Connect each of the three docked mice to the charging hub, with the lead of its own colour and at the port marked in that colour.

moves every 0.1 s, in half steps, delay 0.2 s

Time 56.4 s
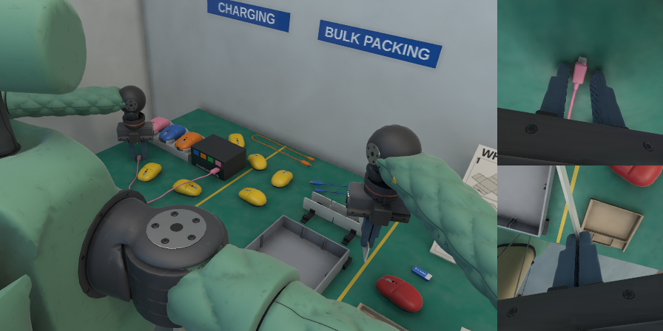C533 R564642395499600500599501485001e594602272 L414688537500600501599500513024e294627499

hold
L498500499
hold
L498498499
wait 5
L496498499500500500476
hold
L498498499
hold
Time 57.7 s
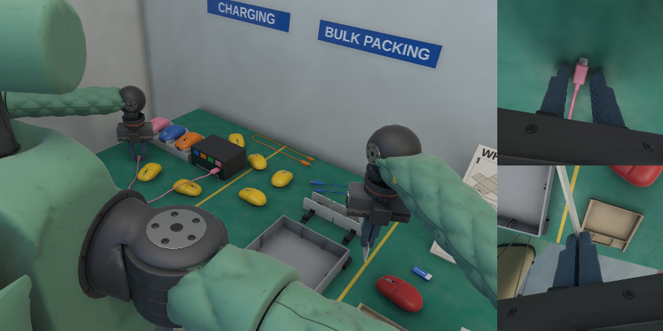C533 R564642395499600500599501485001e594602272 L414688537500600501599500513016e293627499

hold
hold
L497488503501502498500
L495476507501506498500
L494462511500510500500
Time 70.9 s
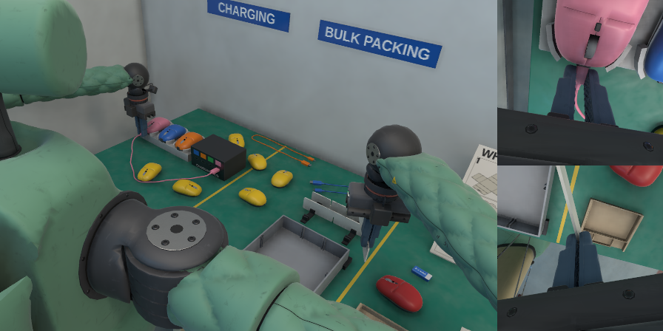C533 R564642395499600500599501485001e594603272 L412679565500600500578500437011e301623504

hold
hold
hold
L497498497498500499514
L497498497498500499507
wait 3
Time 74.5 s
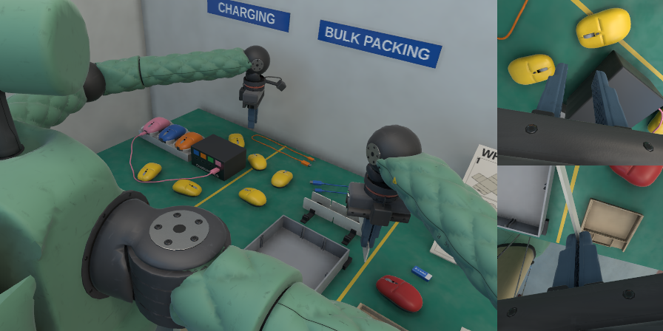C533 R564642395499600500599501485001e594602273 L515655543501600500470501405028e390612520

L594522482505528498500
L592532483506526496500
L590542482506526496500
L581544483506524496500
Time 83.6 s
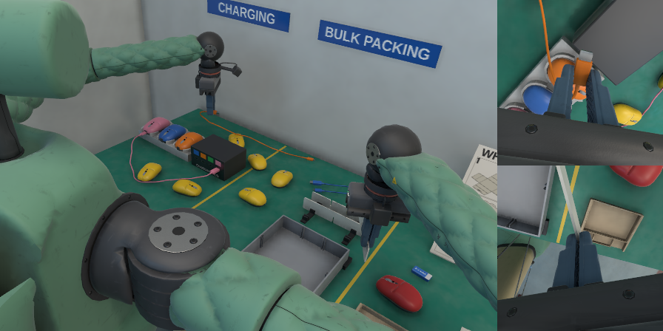C533 R564642395499600500599501485001e594603273 L471648548501600500490500401015e348611521

L427510473500488500500e438508488
L432518470500488500500
L435528469498490499500
L440536467498492499500
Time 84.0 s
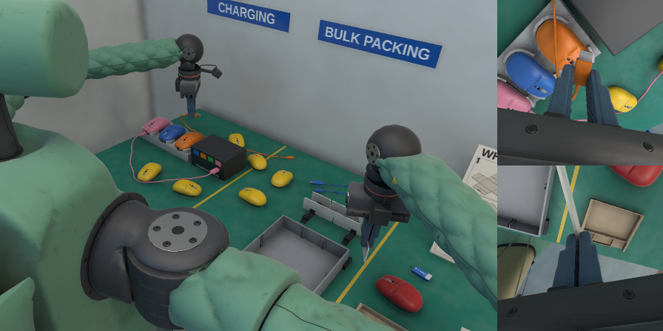C533 R564642395499600500599501485001e594602273 L456650543501600501499501400015e333612518

L444536466499492502500
L446538467499490502500
L448542468500490500500
L458544469500486500500
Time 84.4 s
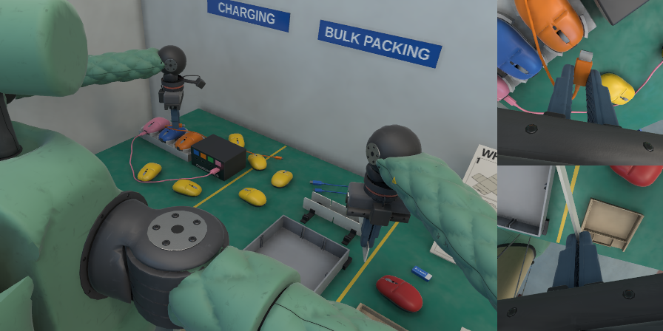C533 R564642395499600500599501485001e594603273 L444658537500600500505500400015e321617514

L466546470498482499500e471520487
L489542468498476499500
L509534465500470500500
L529528457500466500500
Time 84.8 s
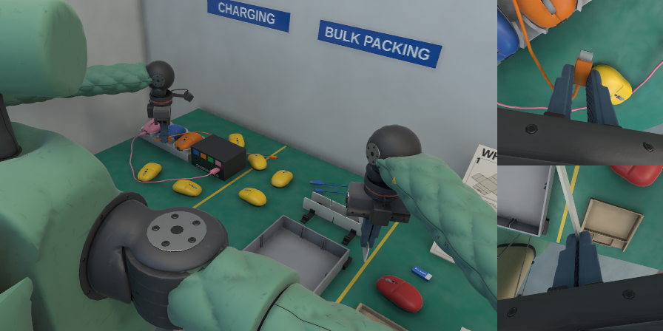C533 R564642395499600500599501485001e594603273 L438668531501600500518500402015e314621511

L538526455500466500500
L540518457500468500500
L541512460500468500500
L541506464501466498500
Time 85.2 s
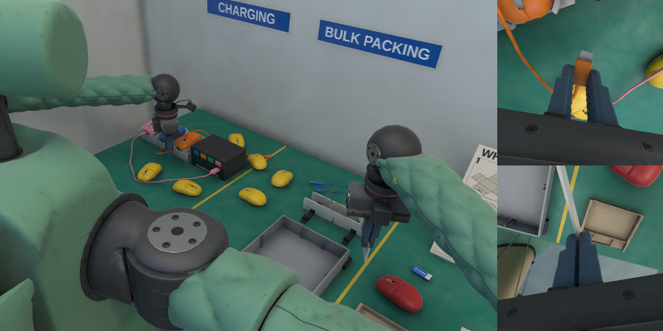C533 R564642395499600500599501485001e594603273 L446673522500600500540500409015e320625513

L540506468499468497500e547510511
L541504470498468499500
L543504471500466500500
L542504473500468500500
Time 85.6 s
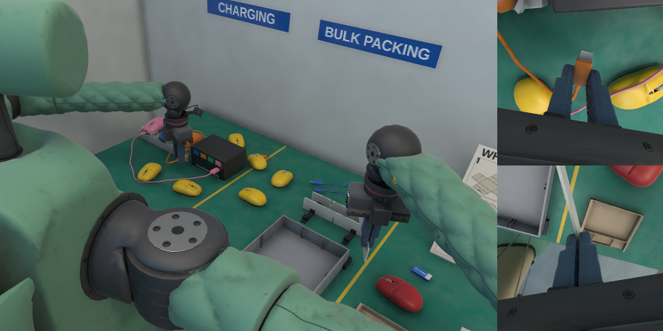C533 R564642395499600500599501485001e594602273 L455675515501600500561499421015e328627515

L539500476500472500500
L530498483501478498500
L521498489501484498500
L511496493500490500500
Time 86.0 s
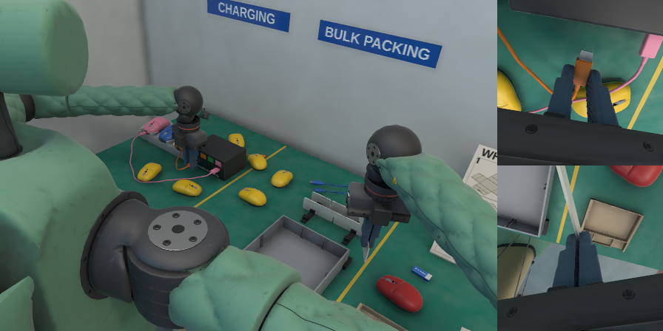C533 R564642395499600500599501485001e594602273 L463676511501600500576500435015e337630517

hold
hold
L496498499
hold
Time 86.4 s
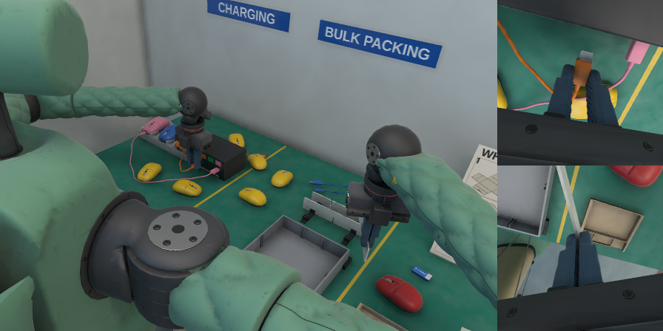C533 R564642395499600500599501485001e594602273 L464676510500600500579500438015e339630517

hold
L498498499
hold
hold
L499498497
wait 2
L497500503
L498500506502500501500
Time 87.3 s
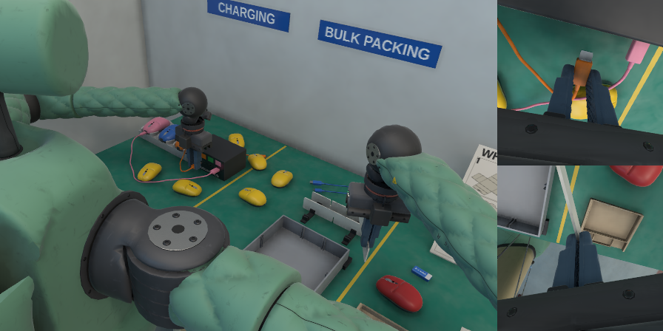C533 R564642395499600500599501485001e594602273 L465676510500600500578500438015e339630517

L500504511
L501506513503500503500
L500508517
L500506517503500503500
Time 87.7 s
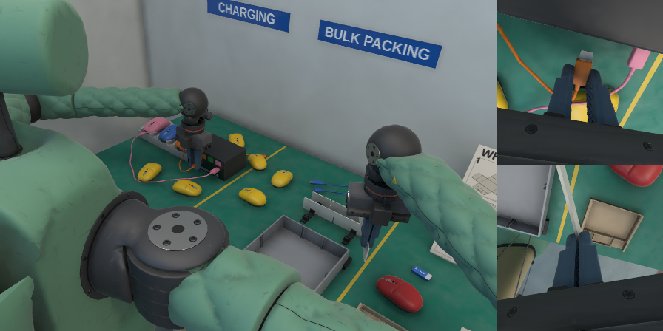C533 R564642395499600500599501485001e594602273 L465677512499600501578501438015e340631517

L500504513
L499502508
hold
hold
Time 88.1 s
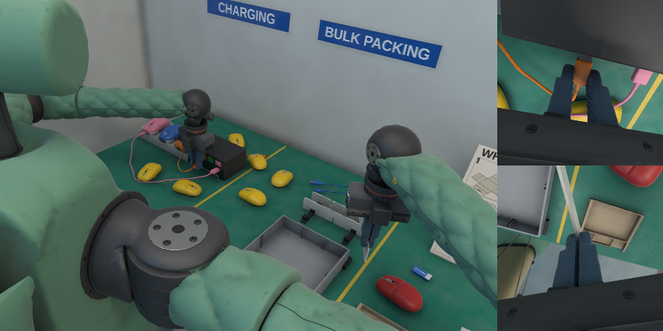C533 R564642395499600500599501485001e594602273 L465679515498600503578503438015e341631518

hold
hold
L498496499
hold
L499496502
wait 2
L500498500
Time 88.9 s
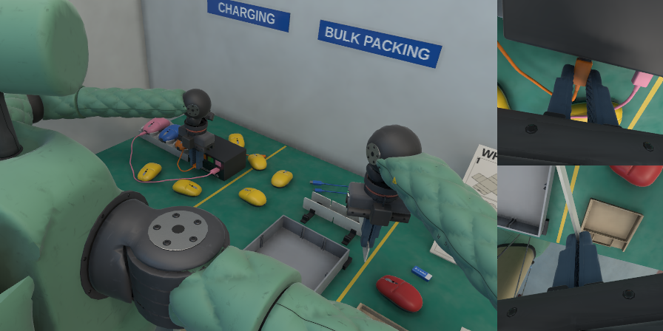C533 R564642395499600500599501485001e594602273 L466679516498600503578503438015e341630518

hold
L499498502
hold
hold
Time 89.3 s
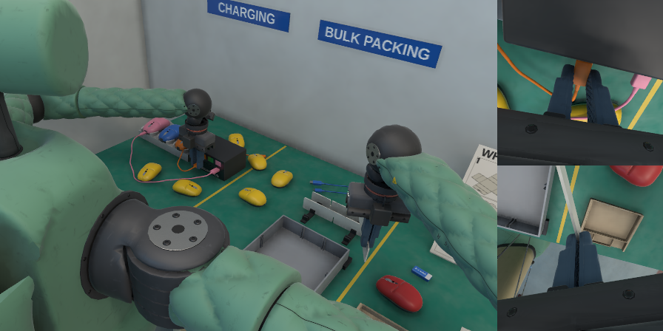C533 R564642395499600500599501485001e594602273 L466679516498600503578503438015e341631518

L500496500
hold
L500496500
L500498500
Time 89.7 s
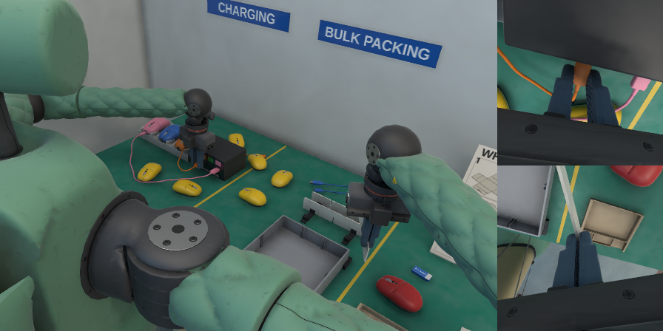C533 R564642395499600500599501485001e594602273 L466679516498600503578503438015e341630518

L499498502
hold
hold
L499496502
L501496503
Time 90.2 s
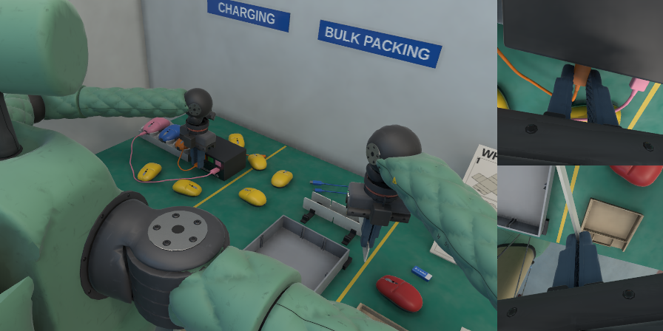C533 R564642395499600500599501485001e594602273 L466679516498600502578503438015e342631518

hold
L498498499
hold
hold
hold
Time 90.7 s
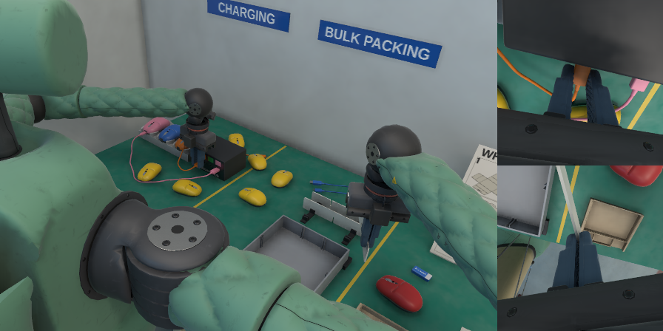C533 R564642395499600500599501485001e594602273 L466679516497600502578503438015e342631518

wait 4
L496498499
hold
hold
hold
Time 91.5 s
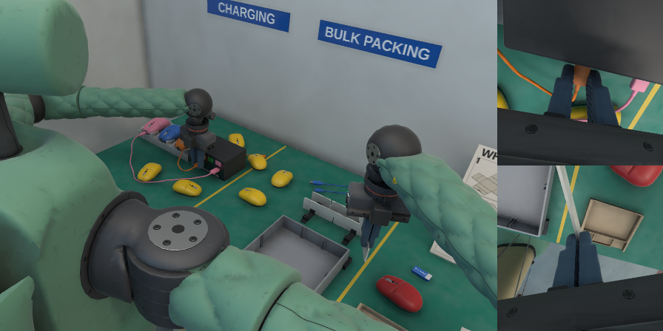C533 R564642395499600500599501485001e594602273 L466679516498600503578504438015e342631518

L498498499
L499498502
hold
L499496502
L499496502
L501496503
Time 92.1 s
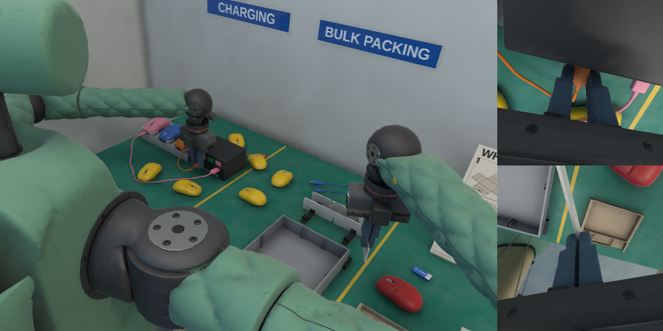C533 R564642395499600500599501485001e594602273 L466679517497600502578503438015e342631518

hold
hold
L501496503
hold
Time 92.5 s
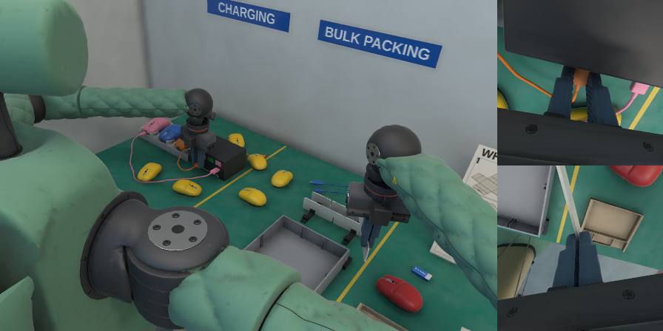C533 R564642395499600500599501485001e594602273 L466679517497600502578503438015e342631518

L501496503
L501496503503500499500
L503496503
hold
L502496505
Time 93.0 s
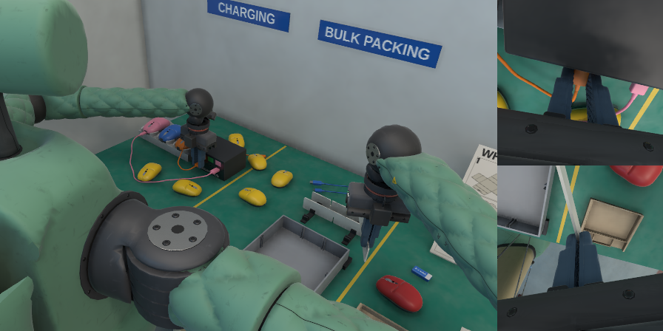C533 R564642395499600500599501485001e594602273 L467679517497600503578504438015e342631518

hold
L498498499500500500500
L498496499
hold
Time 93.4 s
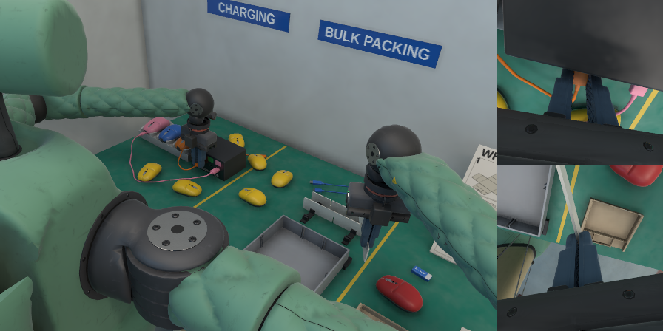C533 R564642395499600500599501485001e594602273 L467679518497600502578504438015e343631518

L498496499501500498500
hold
hold
hold
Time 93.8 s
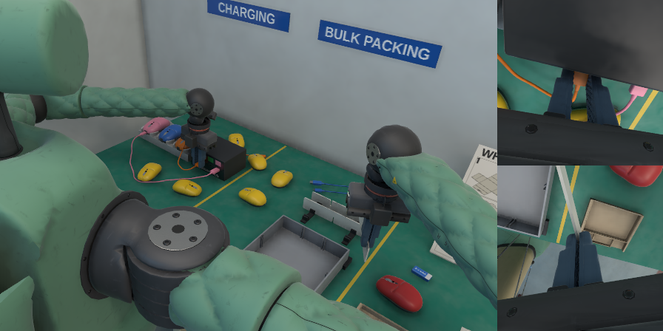C533 R564642395499600500599501485001e594602273 L467679518497600502578504438015e342631518

hold
hold
L500496500
hold
L501496503
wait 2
L500496504
L502496505
hold
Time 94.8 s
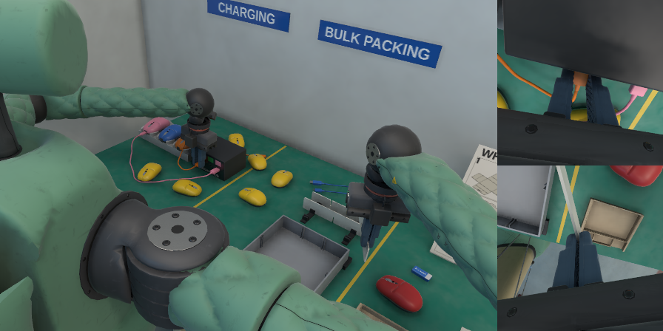C533 R564642395499600500599501485001e594602273 L467679517497600502579504438015e343631518

hold
hold
L502496505
hold
hold
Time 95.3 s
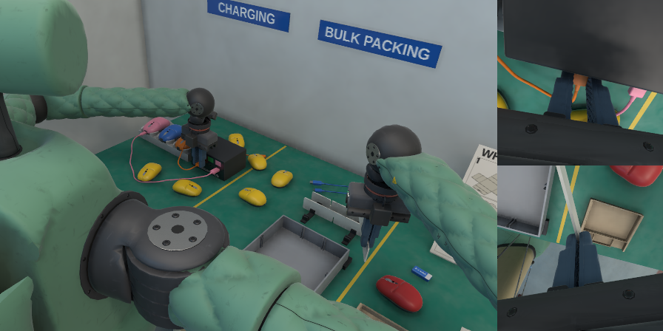C533 R564642395499600500599501485001e594602273 L467679518497600502578504438015e343631518

L501496503
hold
L502496505
hold
L502496505503502497500
L504496506
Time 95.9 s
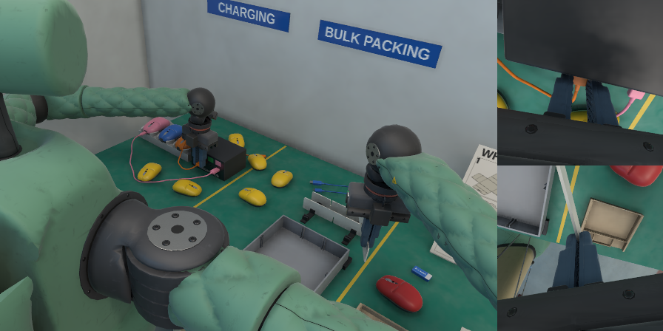C533 R564642395499600500599501485001e594602273 L468679518496600502578504438015e344631518

hold
L504496506
L505496508
hold
L498498499500500500500
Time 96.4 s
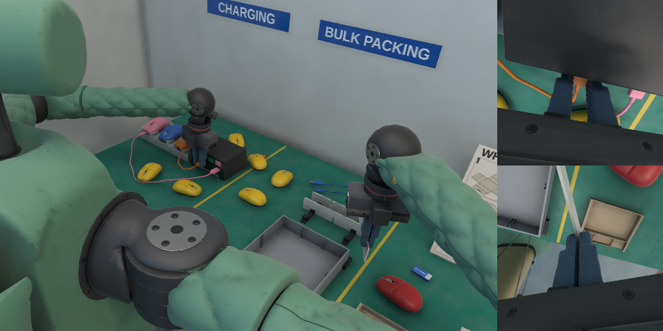C533 R564642395499600500599501485001e594602273 L468679518496600502578504438015e344631518

L498498499503500499500
hold
hold
hold
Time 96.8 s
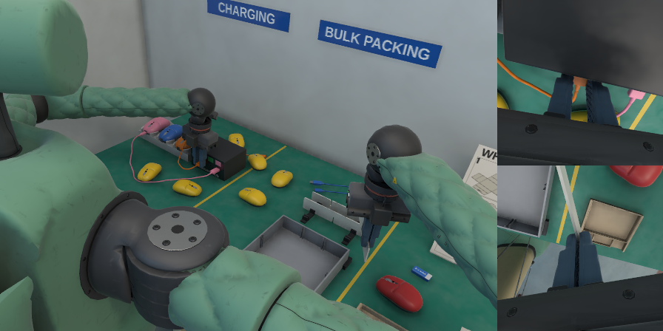C533 R564642395499600500599501485001e594602273 L467679518496600503578505438015e344631518

hold
L500496500501500496500
hold
L499496497
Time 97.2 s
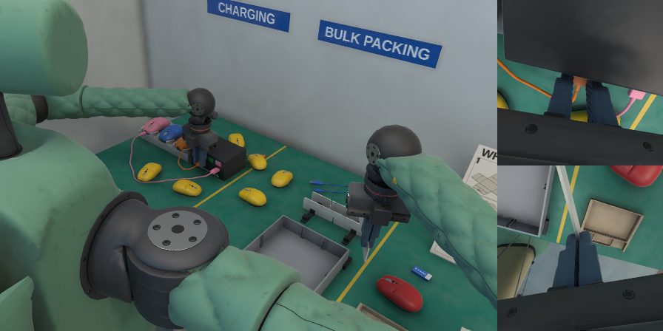C533 R564642395499600500599501485001e594602273 L467679518496600503578505438015e344631518

hold
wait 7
L497496497
hold
hold
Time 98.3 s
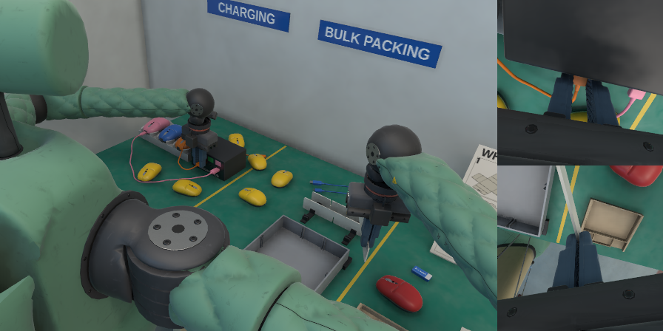C533 R564642395499600500599501485001e594602273 L468679518498600504578504438015e343631518

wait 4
L498498499
hold
hold
hold
L496496499500500500514
L497496497500500500509
hold
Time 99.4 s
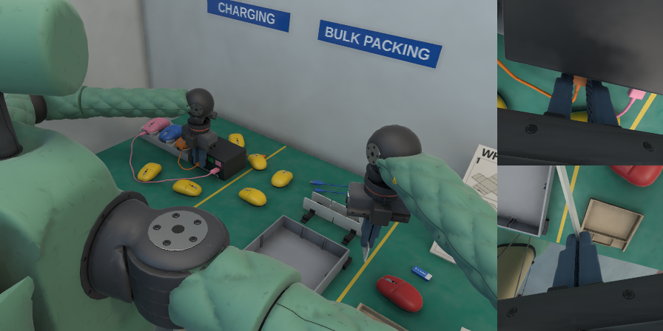C533 R564642395499600500599501485001e594602273 L467679518498600503578504438015e343631518

hold
hold
hold
hold
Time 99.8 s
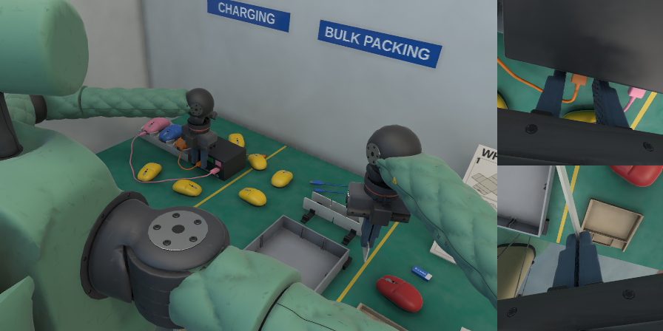C533 R564642395499600500599501485001e594602273 L467679518498600503578504438028e343631518

hold
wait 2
L497476497498500499500
L498456495497498497500
L500436496495494496500
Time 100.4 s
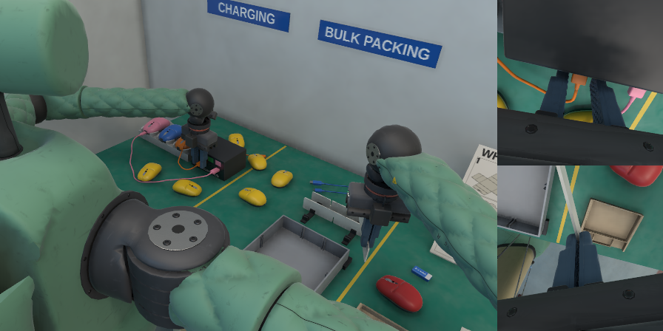C533 R564642395499600500599501485001e594602273 L467678518498600503578504438024e343631518

L502430494495486496500
L515430493497476497500
L527440491499468497505
L538450491500464500500e552478511
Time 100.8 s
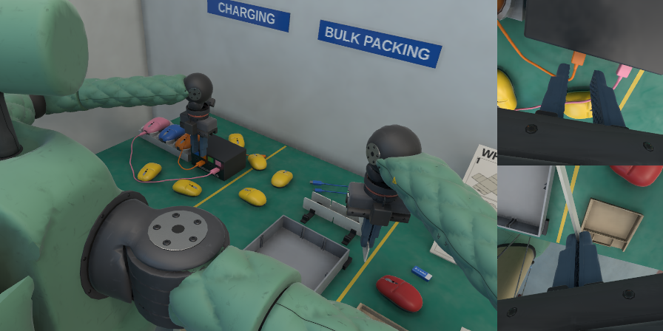C533 R564642395499600500599501485001e594602273 L469665517500600500584500446024e344626519

L543458493500464500500
L548468490500462500497
L548480490500462500497
L548488490500464500500
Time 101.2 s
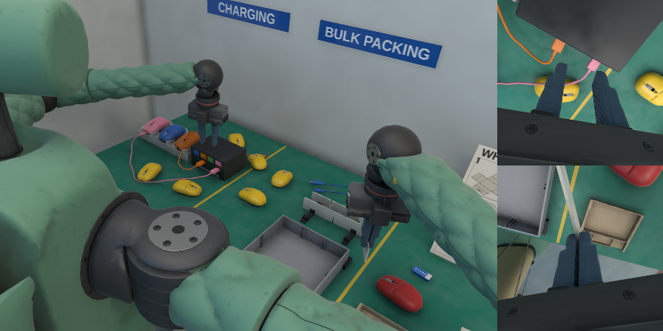C533 R564642395499600500599501485001e594603273 L478656515500600500595500469029e353623521

L548494490500464500500
L550498493500462500500
L552500492501464498500
L554498492501464498500
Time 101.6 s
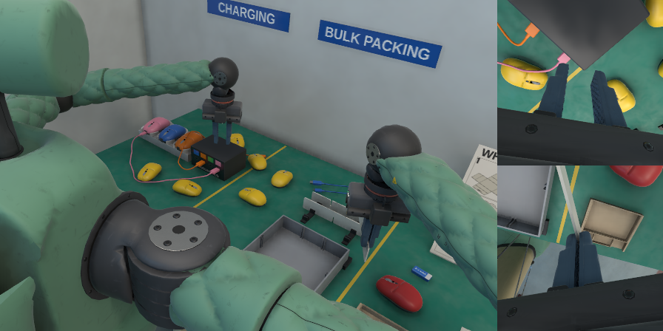C533 R564642395499600500599501485001e594603273 L489655514500600500600500496026e365623521

L557498491502464501504e565500497
L559500492502464501500
L561500491500464500500
L560502493501462498497
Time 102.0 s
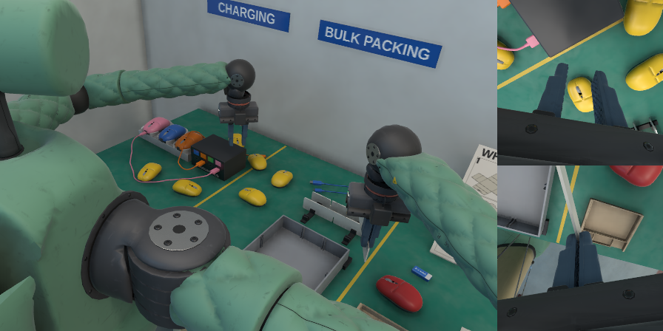C533 R564642395499600500599501485001e594602273 L501656512499600500598500522030e377623521

L560500495501462498500
L562502495501464498500e571500488
L564502494500464500500
L567500493500464500500
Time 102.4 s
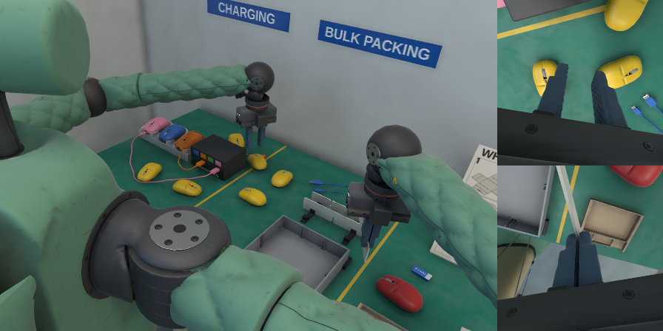C533 R564642395499600500599501485001e594602273 L514657512500600500588500547027e390624519

L565502492501464498500
L567502493503462499500
L564502494503462499500
L562502493501464498500e575498477
